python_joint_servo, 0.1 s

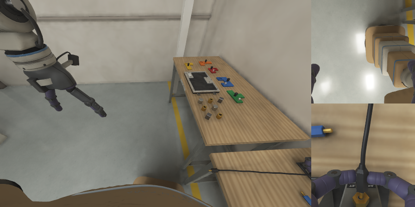R joints 72 74 -91 53 -73 8 59, 284 -657 899, -1 2 -100, 98 18 0, 9, tips 0 -15 130, 0 11 128. L joints 147 44 -104 132 -84 48 -94, 258 273 1207, 0 0 -100, 0 -100 0, 126, tips 0 75 146, 0 -74 147. Torso joints 583. Base. Camera 95 11 1453, 68 11 -73, 15 -99 0
right.servo_j([1.254, 1.296, -1.584, 0.918, -1.268, 0.143, 1.035])
right.gripper.move(0.009)
right.move_thumb(0.000, -0.015, 0.130)
right.move_index(0.000, 0.011, 0.128)
left.servo_j([2.572, 0.770, -1.807, 2.303, -1.459, 0.832, -1.647])
left.gripper.move(0.126)
left.move_thumb(0.000, 0.075, 0.146)
left.move_index(0.000, -0.074, 0.147)
torso.move(0.583)
base.move(0.000, 0.000, 0.000)

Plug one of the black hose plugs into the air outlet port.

right.servo_j([1.263, 1.281, -1.593, 0.870, -1.273, 0.153, 1.004])
right.gripper.move(0.001)
right.move_thumb(0.000, 0.005, 0.116)
right.move_index(0.000, -0.015, 0.109)
left.servo_j([2.572, 0.768, -1.807, 2.303, -1.458, 0.832, -1.645])
